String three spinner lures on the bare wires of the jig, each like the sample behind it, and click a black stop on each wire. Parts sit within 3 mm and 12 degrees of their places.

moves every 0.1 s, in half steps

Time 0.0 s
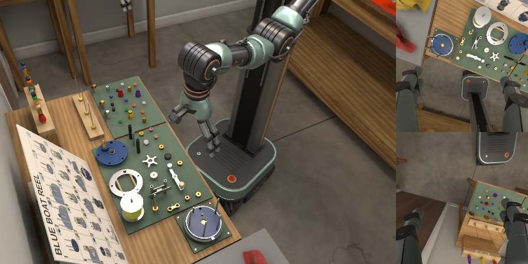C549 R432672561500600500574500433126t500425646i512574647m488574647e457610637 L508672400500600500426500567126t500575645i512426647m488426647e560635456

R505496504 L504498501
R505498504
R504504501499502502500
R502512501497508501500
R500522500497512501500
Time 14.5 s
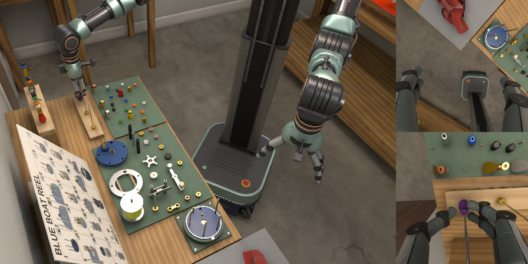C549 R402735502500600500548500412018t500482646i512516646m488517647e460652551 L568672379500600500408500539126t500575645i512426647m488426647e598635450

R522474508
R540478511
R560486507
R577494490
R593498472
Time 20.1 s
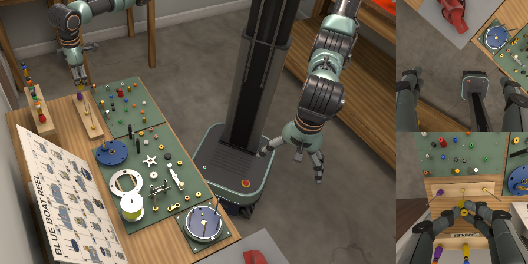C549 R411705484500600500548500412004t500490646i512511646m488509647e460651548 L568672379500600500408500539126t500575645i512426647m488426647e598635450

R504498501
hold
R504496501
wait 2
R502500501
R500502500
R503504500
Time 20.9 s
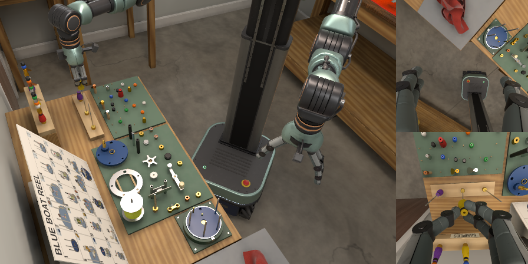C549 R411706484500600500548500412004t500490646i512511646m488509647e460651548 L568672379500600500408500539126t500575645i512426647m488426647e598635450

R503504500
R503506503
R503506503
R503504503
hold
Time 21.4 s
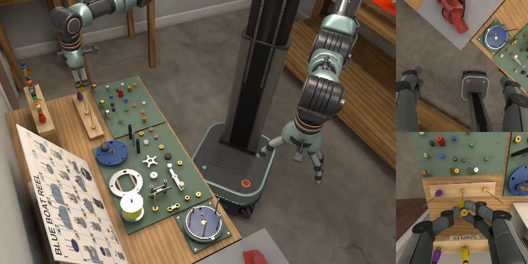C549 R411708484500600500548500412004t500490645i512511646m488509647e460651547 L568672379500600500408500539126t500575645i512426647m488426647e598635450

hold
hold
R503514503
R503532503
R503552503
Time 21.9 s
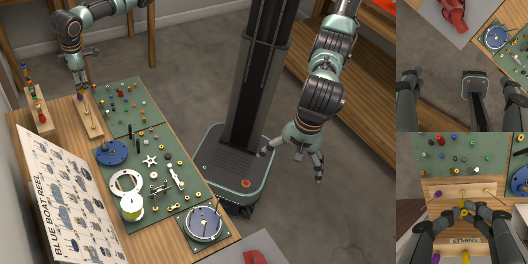C549 R411711484500600500548500412004t500490646i512511646m488509647e461652547 L568672379500600500408500539126t500575645i512426647m488426647e598635450

R503562503
R503570503
R502568501
R504562501
R503550503
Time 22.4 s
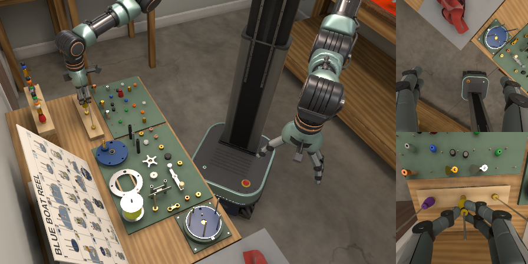C549 R411729484500600500548500412004t500490646i512511646m488509647e465654542 L568672379500600500408500539126t500575645i512426647m488426647e598635450

R503534503
R502522501t500504499i500496499m500497499
Rt500501500i500499500m500499500
R504500501t500499500i500501500m500501500
Rt500498500i500502500m500502500
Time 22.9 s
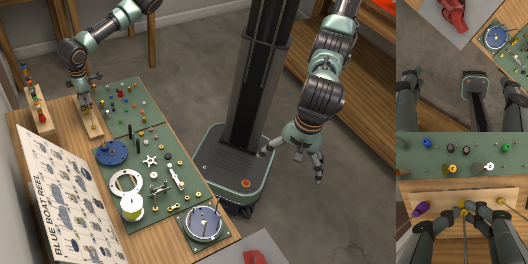C549 R411735484500600500548500412005t500489646i512512647m488509647e465654539 L568672379500600500408500539126t500575645i512426647m488426647e598635450

Rt500497500i500504500m500504500
Rt500496500i500505500m500505500
Rt500495500i500505500m500507500
Ri500502500m500505500
Rm500503500
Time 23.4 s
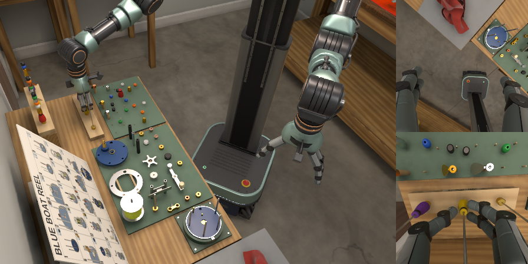C549 R411735484500600500548500412017t500483646i512517647m488516647e465654539 L568672379500600500408500539126t500575645i512426647m488426647e598635450

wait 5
R500496503
hold
hold
hold
R509484505
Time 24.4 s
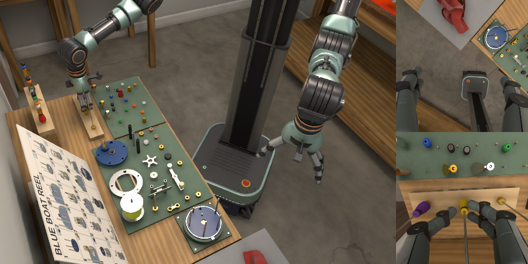C549 R411735485500600500548500412018t500482646i512517647m488517647e465653539 L568672379500600500408500539126t500575645i512426647m488426647e598635450

R521474510
R543476524
R562486538
R570494550
R568498559
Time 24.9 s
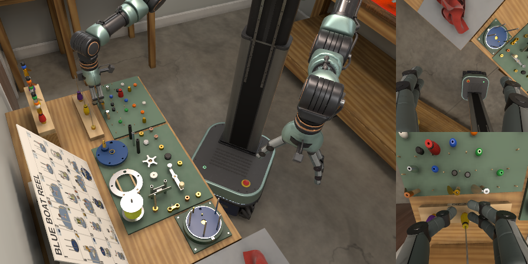C549 R422731491499600500548500412018t500482646i512517647m488517647e469660556 L568672379500600500408500539126t500575645i512426647m488426647e598635450

R563502571
R555504577
R548506576
R539504568
R531502556
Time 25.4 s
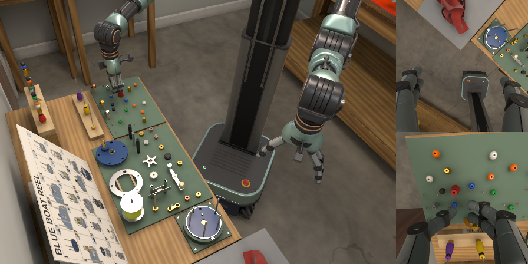C549 R436732510499600500548500412018t500482646i512517647m488517647e471658580 L568672379500600500408500539126t500575645i512426647m488426647e598635450

R523500538
R514500520
hold
R502498501
hold
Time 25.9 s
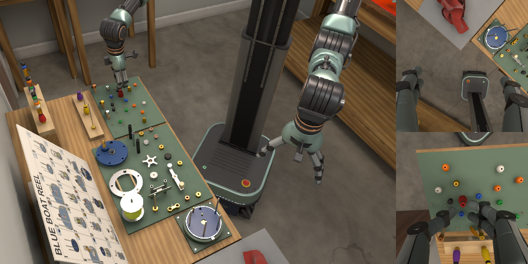C549 R439733515500600500548500412018t500482646i512517647m488517647e470656586 L568672379500600500408500539126t500575645i512426647m488426647e598635450

R502500501
R502518501
R502538501
R502540501
R500530500
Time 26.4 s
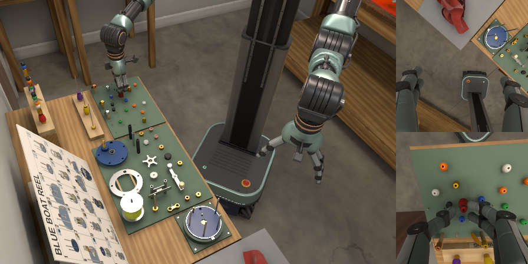C549 R438739515500600500548500412018t500482646i512517647m488517647e473659583 L568672379500600500408500539126t500575645i512426647m488426647e598635450

R502514501
hold
R503498503
Rt500506500i500496500m500495500
Ri500495500m500494500
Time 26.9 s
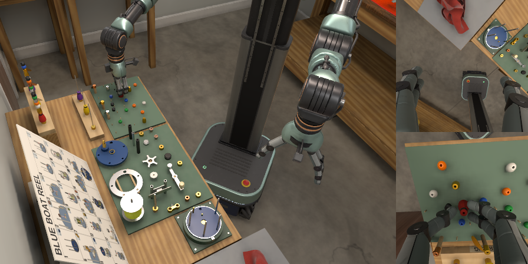C549 R438741515500600500548500412016t500483646i512516647m488516647e474660583 L568672379500600500408500539126t500575645i512426647m488426647e598635450

Rt500507500i500495500m500494500
Rt500507500i500495500m500494500
Rt500507500i500495500m500494500
Rt500503499i500499500m500498499
Rt500505497i500496498m500496498
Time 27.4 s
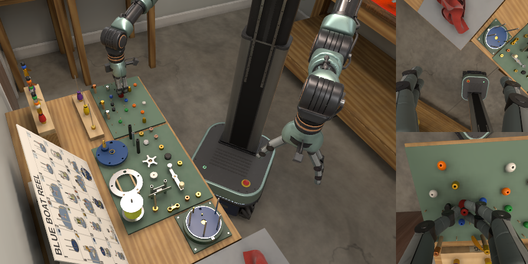C549 R438741515500600500548500412005t500490647i512512648m488511648e474660583 L568672379500600500408500539126t500575645i512426647m488426647e598635450

Rt500507496i500495497m500495497
Rt500508496i500493497m500493497
Rm500494498
Rt500507497
hold
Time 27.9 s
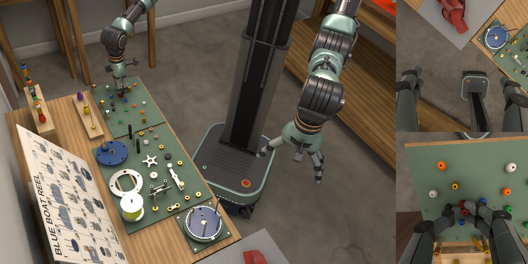C549 R438741515500600500548500412003t500491646i512512647m488510647e474660583 L568672379500600500408500539126t500575645i512426647m488426647e598635450

hold
R501478498
R498456493
R490438472
R482430447
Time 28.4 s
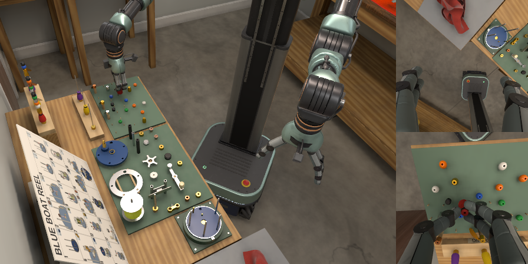C549 R437734513500600500548500412003t500491646i512512647m488510647e471658583 L568672379500600500408500539126t500575645i512426647m488426647e598635450

R474428427
R470432418
R470434416
R470432413
R470432413
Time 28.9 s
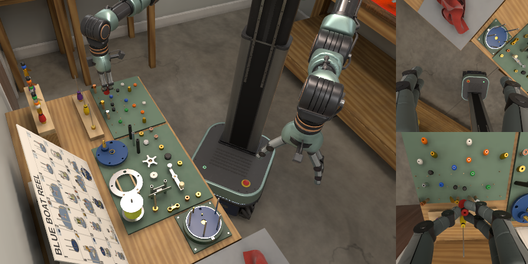C549 R429716491500600500548500412003t500491646i512512647m488510647e467659562 L568672379500600500408500539126t500575645i512426647m488426647e598635450

R470438416
R471446414
R475462422
R480476435
R486490456
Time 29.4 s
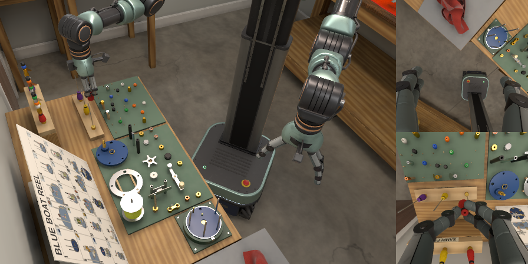C549 R422705470501600500548500412003t500491646i512511647m488510647e467653536 L568672379500600500408500539126t500575645i512426647m488426647e598635450

R491496477
R497498495
hold
hold
hold
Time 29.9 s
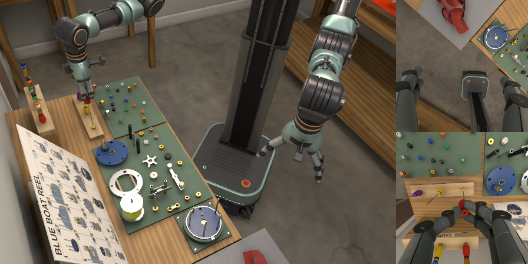C549 R420705467500600500548500412003t500491646i512511647m488510647e467652532 L568672379500600500408500539126t500575645i512426647m488426647e598635450

hold
R504502501
R504504501
R504504501
R503502503
R503504503
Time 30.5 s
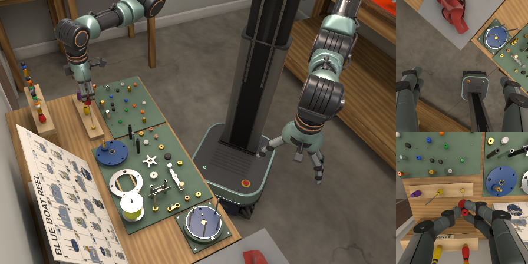C549 R421706467500600500548500412003t500491646i512511647m488510647e467652532 L568672379500600500408500539126t500575645i512426647m488426647e598635450

R503508503
hold
R502500501
hold
hold
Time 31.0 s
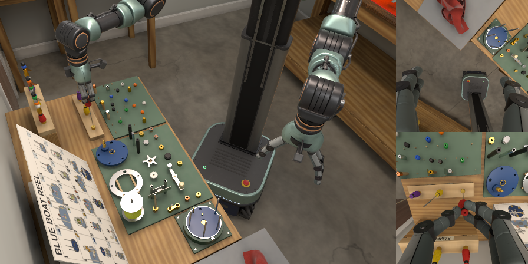C549 R421708467500600500548500412003t500491646i512511647m488510647e467652532 L568672379500600500408500539126t500575645i512426647m488426647e598635450

R503514503
R502534504
R502554504
R503562503
R503568503
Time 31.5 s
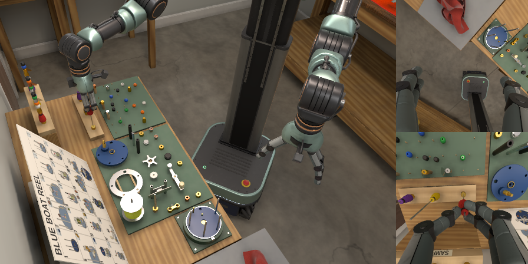C549 R421720467500600500548500412003t500491646i512511647m488510647e469653530 L568672379500600500408500539126t500575645i512426647m488426647e598635450

R503568503
R503562503
R503548503
R503534503
R503522503t500505498i500495498m500496498
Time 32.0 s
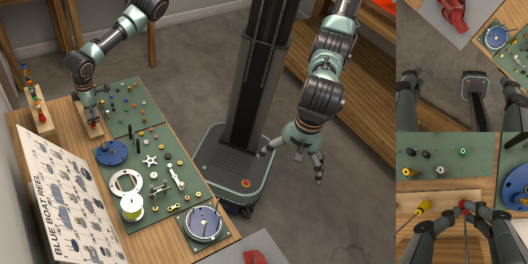C549 R421734467500600500548500412003t500491646i512511647m488510647e470651525 L568672379500600500408500539126t500575645i512426647m488426647e598635450

Rt500502500i500498500m500499500
R503500503t500499500i500501500m500501500
Rt500498500i500502500m500502500
Rt500497500i500504500m500504500
Rt500496500i500505500m500505500
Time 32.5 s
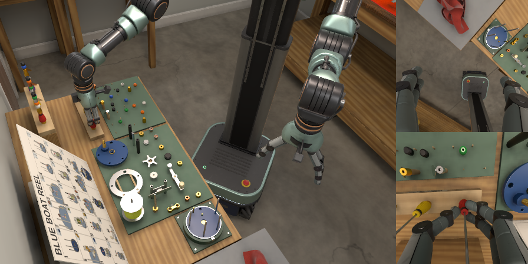C549 R421735467500600500548500412009t500488646i512514647m488512647e470651524 L568672379500600500408500539126t500575645i512426647m488426647e598635450

Rt500494500i500507500m500507500
Rt500495499i500503499m500504499
Ri500500499
Ri500498500
hold
hold
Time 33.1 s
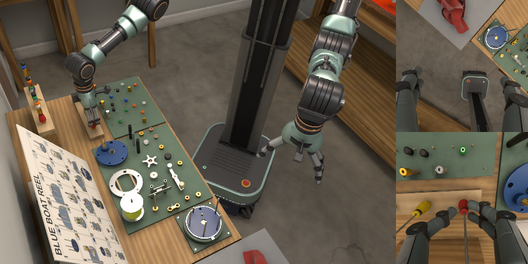C549 R421735467500600500548500412018t500482645i512517647m488517646e471651524 L568672379500600500408500539126t500575645i512426647m488426647e598635450

R508478507
R518462513m500499500
R537466527
R555478543500498500500
R561490564498496499500
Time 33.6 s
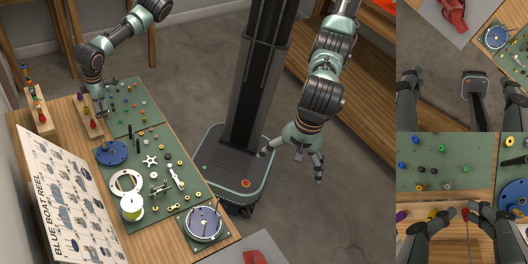C549 R429729473499600500549500413017t500482645i512517647m488516646e474659537 L568672379500600500408500539126t500575645i512426647m488426647e598635450

R558496585498494499500
R548500600501492498500
R542502608501492498500
R536504605501492498500
R537504607501492498500
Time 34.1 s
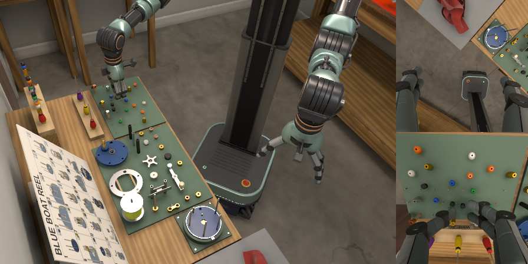C549 R440730499500600500555500416017t500482645i512517647m488516646e475664568 L568672379500600500408500539126t500575645i512426647m488426647e598635450

R536504605500494500500
R537504607498494499500
R535502602500492497500
R532500591501492498500
R528500575500492500500
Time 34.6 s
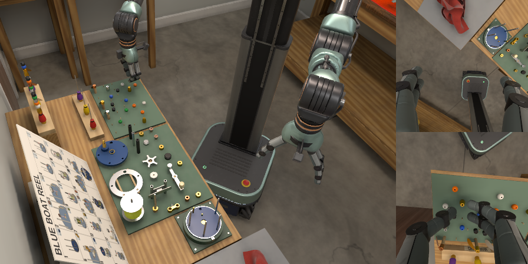C549 R449731525500600500560500420017t500482645i512517647m488516646e469649597 L568672379500600500408500539126t500575645i512426647m488426647e598635450

R521500552500492500500
R512500532
hold
hold
hold
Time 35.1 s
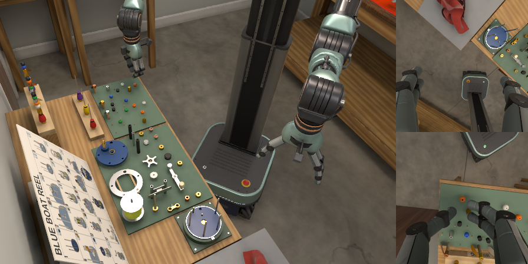C549 R451731531500600500562500422017t500482645i512517647m488516646e467642603 L568672379500600500408500539126t500575645i512426647m488426647e598635450

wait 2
Rt500499501i500501501m500501501
Rt500489504i500511503m500512504
Rt500471506i500531505m500528505
Rt500453502i500546502m500546502
Rt500456497i500546497m500546497
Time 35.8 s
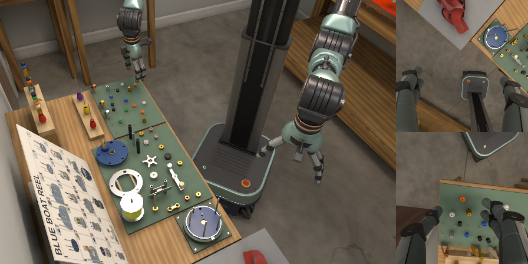C549 R451731531500600500562500422086t500448651i512551652m488549652e467642603 L568672379500600500408500539126t500575645i512426647m488426647e598635450

Ri500531495m500533495
Rt500483495
Ri500506498
hold
Rt500506499i500495499m500495499
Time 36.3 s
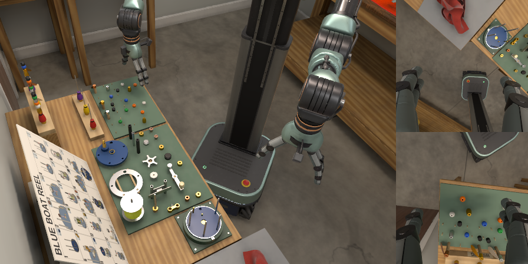C549 R451731531500600500562500422126t500424645i512573647m488573647e467642603 L568672379500600500408500539126t500575645i512426647m488426647e598635450

R503498503t500513500i500489499m500489499
R502500504m500489500
R500502503t500510500i500490500m500489500
Rt500508500i500489500m500488500
R503500500i500488500m500488500
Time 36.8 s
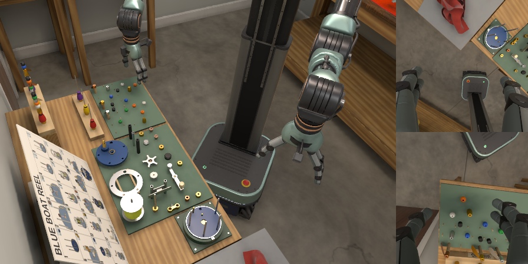C549 R451732531500600500562500422098t500441646i512556647m488555647e467642603 L568672379500600500408500539126t500575645i512426647m488426647e598635450

R503500500t500506500i500489500m500489500
R502502501t500506500i500489499m500488497
Rt500507500i500488494m500488493
R503500503t500508500i500488490m500487488
R503500503t500509498i500487485m500488486
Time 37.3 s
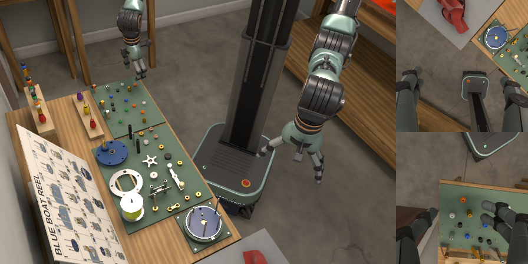C549 R451732531500600500562500422069t500451646i512537640m488536638e468643603 L568672379500600500408500539126t500575645i512426647m488426647e598635450

Rt500509495i500489489m500489490
Rt500509491i500490493m500490495
Rt500510489i500490498m500491499
Rt500512488i500488500m500489500
Rt500510492i500495500m500495500
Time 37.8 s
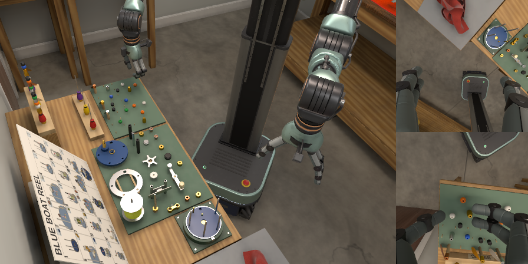C549 R451733531500600500562500422036t500468632i512521631m488521631e468643603 L568672379500600500408500539126t500575645i512426647m488426647e598635450

Rt500508496i500495500m500495500
R502498501t500506499i500496500m500497500
R502512501t500505500
R503528500t500508500i500498500
R503544500t500506500
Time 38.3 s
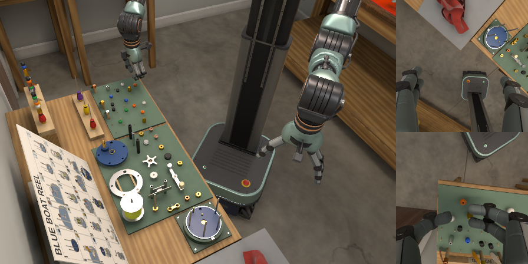C549 R451737531500600500562500422022t500478630i512517631m488517631e470646602 L568672379500600500408500539126t500575645i512426647m488426647e598635450

R502552501t500505500
R502552501t500500499i500499499m500499499
R503546500t500502499i500497499m500497499
R503536500t500500499i500499500m500499500
R502524501t500503499i500499499m500499499
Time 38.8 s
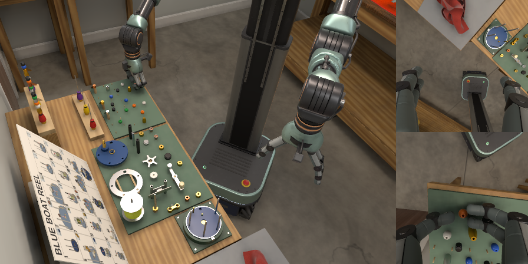C549 R451749531500600500562500422018t500481629i512515630m488515630e480656597 L568672379500600500408500539126t500575645i512426647m488426647e598635450

R503514503t500502500i500502500m500501500
hold
Rm500501501
Rt500501501i500499501m500499501
Rt500505501i500496501m500496501
hold
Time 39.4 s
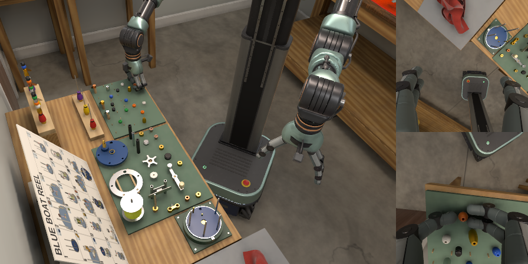C549 R451750531500600500562500422012t500485630i512514631m488514631e481657597 L568672379500600500408500539126t500575645i512426647m488426647e598635450

Rt500505500i500495500m500495500
Rt500504500i500495500m500495500
Ri500495500m500495500
Rt500499500i500499500m500500499
Rt500501498i500499499m500499499
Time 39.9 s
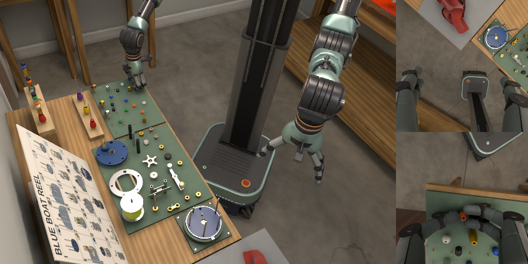C549 R451750531500600500562500422006t500487630i512510631m488510631e481657597 L568672379500600500408500539126t500575645i512426647m488426647e598635450

R499484502i500499498m500499498
R497464500t500503498i500498499m500497499
R485442493
R469428481
R447426467
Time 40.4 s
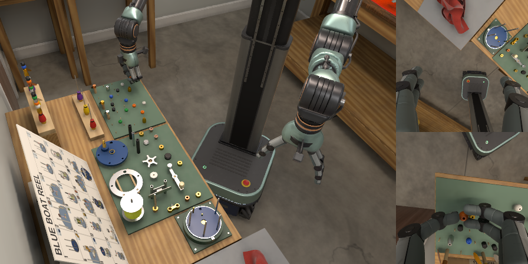C549 R446738528500600500562500422005t500488629i512510630m488510630e473651598 L568672379500600500408500539126t500575645i512426647m488426647e598635450

R432438459
R423446454m500499499
R423450454
R423450454
R423450454
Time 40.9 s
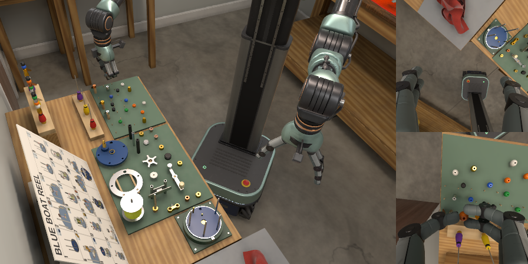C549 R426725516500600500562500422005t500488629i512510630m488510630e461647587 L568672379500600500408500539126t500575645i512426647m488426647e598635450

R423450454
R420450455
R428458458
R433464458
R447478467t500502500m500498499
